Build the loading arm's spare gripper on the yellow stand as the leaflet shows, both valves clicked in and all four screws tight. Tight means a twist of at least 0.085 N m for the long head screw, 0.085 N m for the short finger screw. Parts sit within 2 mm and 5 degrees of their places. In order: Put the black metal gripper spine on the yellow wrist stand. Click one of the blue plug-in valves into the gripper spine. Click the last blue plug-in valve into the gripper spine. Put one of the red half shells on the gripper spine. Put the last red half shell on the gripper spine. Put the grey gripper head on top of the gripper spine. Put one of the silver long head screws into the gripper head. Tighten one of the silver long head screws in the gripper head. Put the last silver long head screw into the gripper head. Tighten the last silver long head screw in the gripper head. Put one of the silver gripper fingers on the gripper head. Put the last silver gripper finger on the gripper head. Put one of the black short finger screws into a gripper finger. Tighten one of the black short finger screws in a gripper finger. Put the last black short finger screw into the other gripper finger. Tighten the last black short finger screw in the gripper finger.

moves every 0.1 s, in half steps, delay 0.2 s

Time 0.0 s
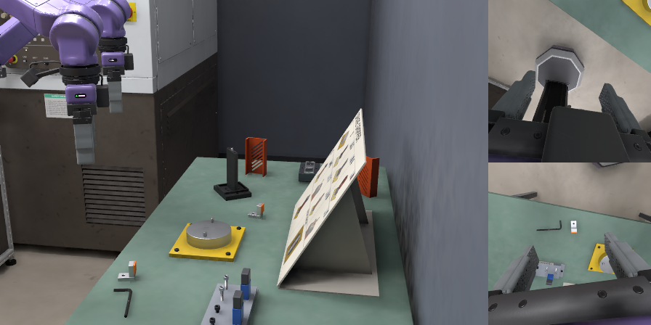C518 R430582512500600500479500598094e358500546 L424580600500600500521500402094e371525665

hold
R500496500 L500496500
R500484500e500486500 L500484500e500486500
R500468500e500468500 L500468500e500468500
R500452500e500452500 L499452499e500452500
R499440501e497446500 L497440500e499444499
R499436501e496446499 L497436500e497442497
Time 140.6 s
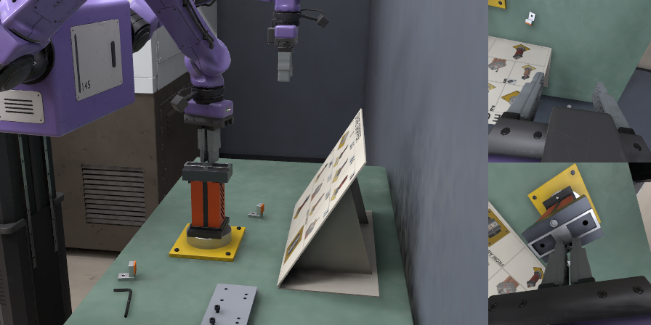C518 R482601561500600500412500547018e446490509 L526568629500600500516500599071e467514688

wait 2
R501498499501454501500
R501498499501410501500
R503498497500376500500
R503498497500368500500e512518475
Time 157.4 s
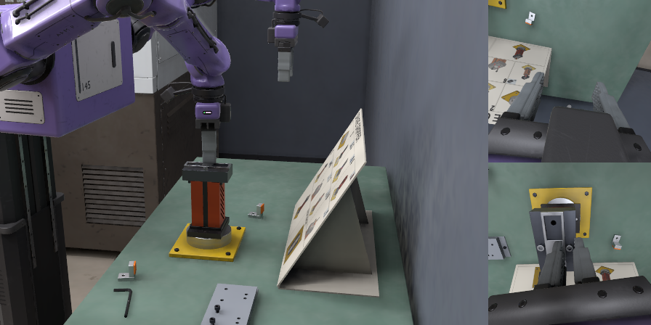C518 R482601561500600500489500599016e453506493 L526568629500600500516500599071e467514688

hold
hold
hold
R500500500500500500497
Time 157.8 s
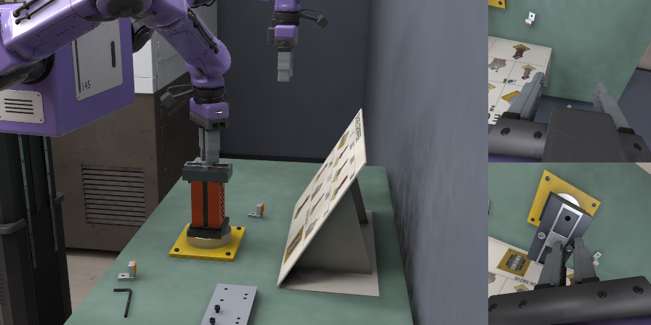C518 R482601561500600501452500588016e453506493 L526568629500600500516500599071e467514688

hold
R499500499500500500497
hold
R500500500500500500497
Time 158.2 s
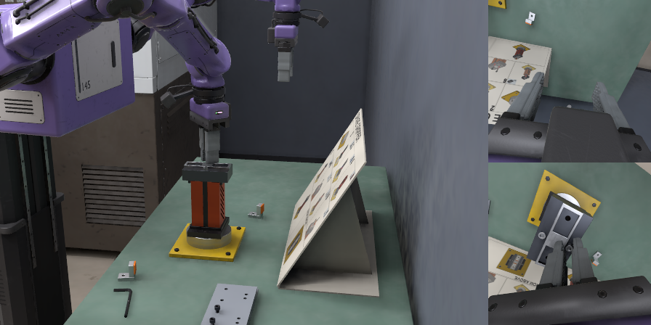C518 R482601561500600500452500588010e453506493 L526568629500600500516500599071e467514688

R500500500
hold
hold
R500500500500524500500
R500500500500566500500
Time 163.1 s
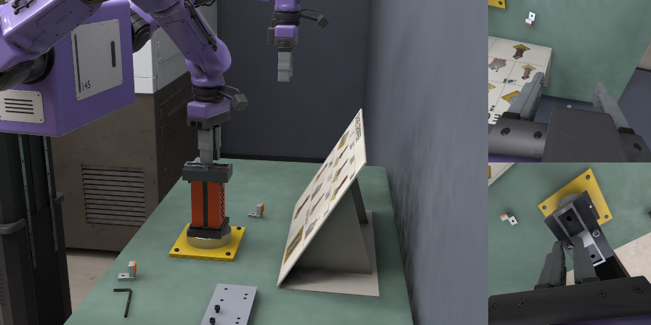C518 R482601561500600500458500409016e451499498 L526568629500600500516500599071e467514688

R499500499500366500500
R500500500500366500500
R500500500500366500500
R500500500500368500500
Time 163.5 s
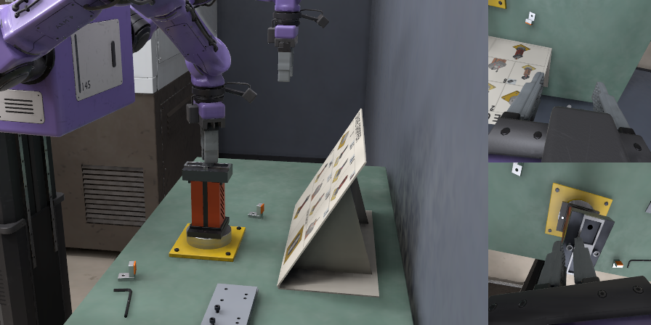C518 R482601561500600500537500407016e452501497 L526568629500600500516500599071e467514688

R500500500500368500500e501506496
R500500500500366500500
R500500500500366500500
R500500500500366500500
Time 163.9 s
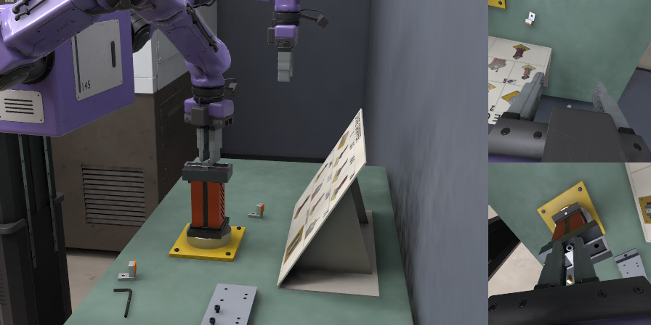C518 R482601561500600500593500462016e453503495 L526568629500600500516500599071e467514688

R500500500500366500500
R500500500500366500500e503504497
R500500500500366500500
R500500500500366500500
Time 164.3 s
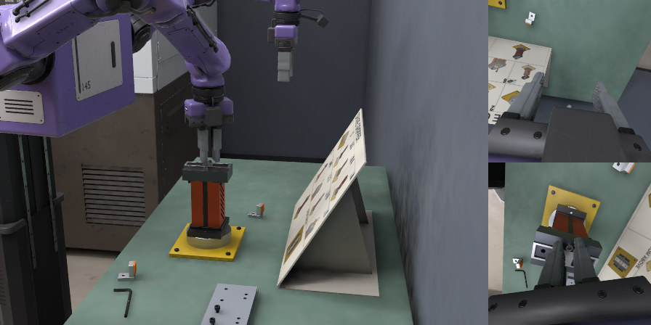C518 R482601561500600500591500541016e453505494 L526568629500600500516500599071e467514688

R499500499499366501500
R499500499499366501500
R500502500500366500500e500502500
R500504500500368500500
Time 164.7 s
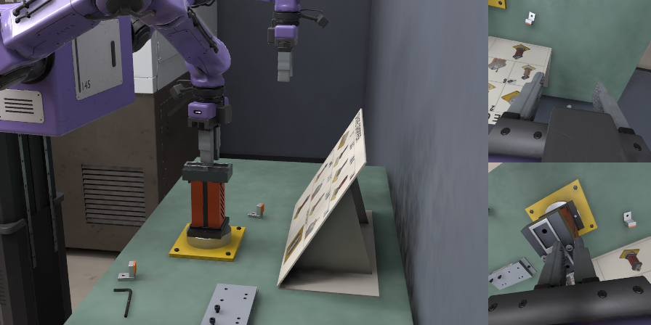C518 R482601561500600500533500595016e453505493 L526568629500600500516500599071e467514688

R500504500500374500500
R500502500500412500500
R500502500500454500497
hold
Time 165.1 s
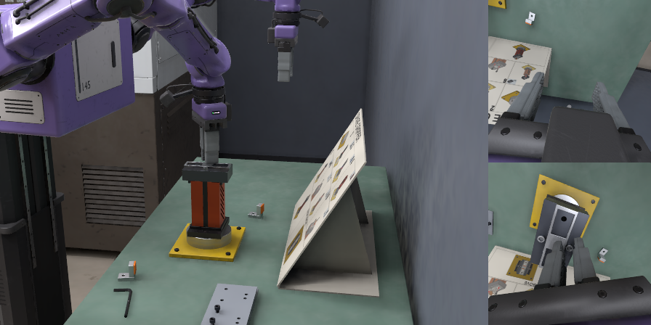C518 R482601561500600500455500589016e453506493 L526568629500600500516500599071e467514688

R500502500500498500497
hold
R500502500500500500497
hold
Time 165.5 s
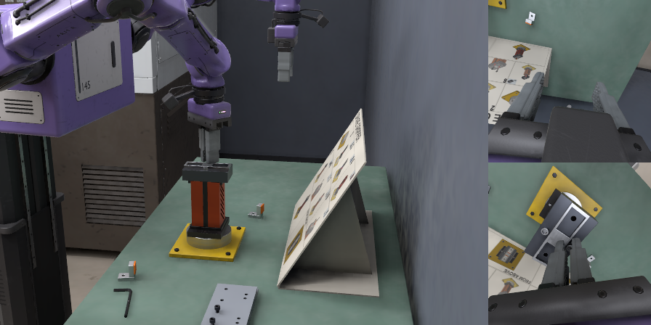C518 R482601561500600500438500578010e454506493 L526568629500600500516500599071e467514688

R500502500500508500500
R500502500500544500500
R500502500500584500500
R500502500500612500500e499494504
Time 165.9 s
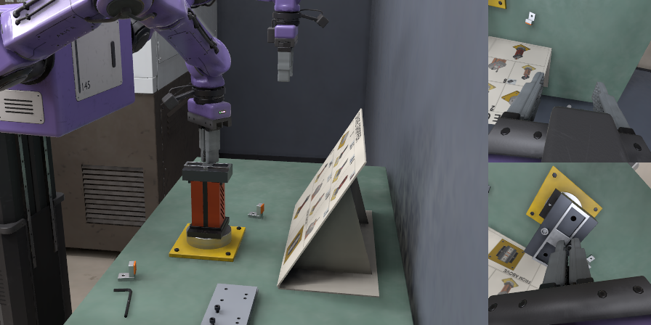C518 R482601561500600500438500579008e454506493 L526568629500600500516500599071e467514688

R500502500500624500500
R500502500500626500500
R500502500500628500500
R500502500500628500500
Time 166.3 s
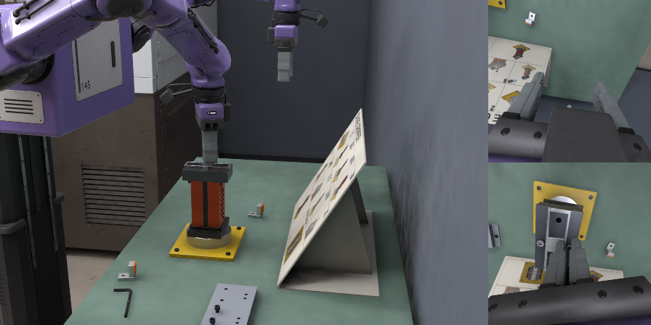C518 R482601561500600500490500600008e453506493 L526568629500600500516500599071e467514688

R500502500500626500500e499494504
R499502501500626500500
R499502501500626500500
R499502501500626500500
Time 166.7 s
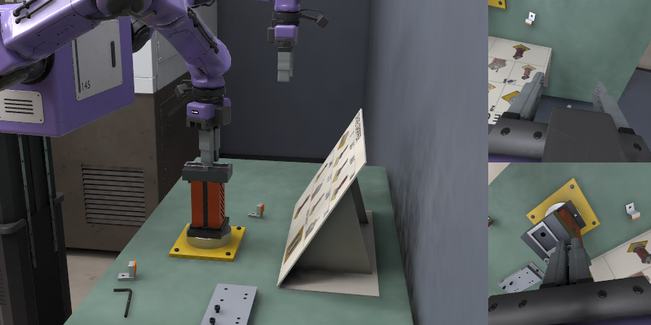C518 R482601561500600500562500579008e453505494 L526568629500600500516500599071e467514688

R500502500501626499500e497494503
R500502500501626499500
R500502500500628500500
R500502500501626501500e498492509
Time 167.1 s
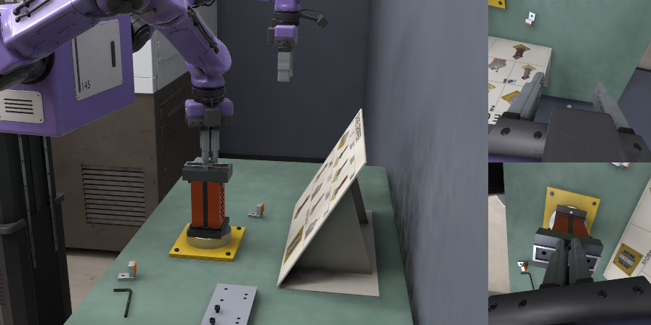C518 R482601561500600500599500515008e453504494 L526568629500600500516500599071e467514688

R499502501500626500500
R500502500500626500500
R499502499500626500500
R499502499500626500500
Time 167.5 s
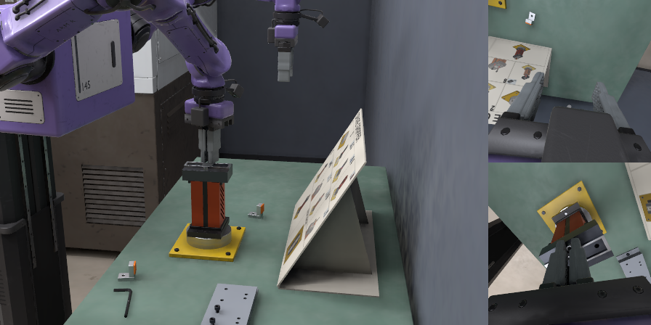C518 R482601561500600500582500443008e452503496 L526568629500600500516500599071e467514688

R499502499500626500500
R500502500500626500500e496490510
R500502500500626500500
R500502500500624500500
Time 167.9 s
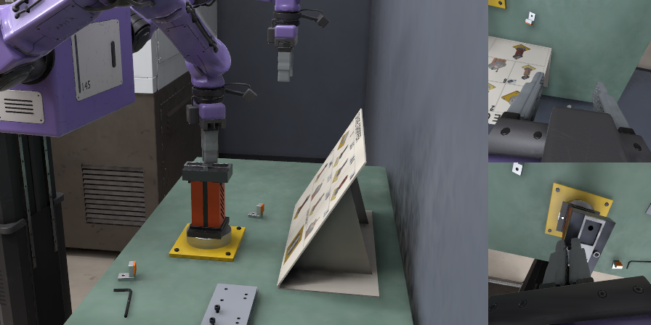C518 R482601561500600500520500402008e452502496 L526568629500600500516500599071e467514688

R499502501500624500500
R499502501500626500500e495486514
R500502500500620500500
R500502500500584500500
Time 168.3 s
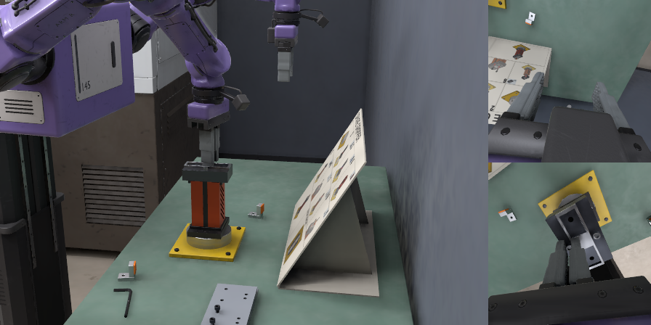C518 R482601561500600500447500415008e451500498 L526568629500600500516500599071e467514688

R500502500500542500508
hold
hold
hold
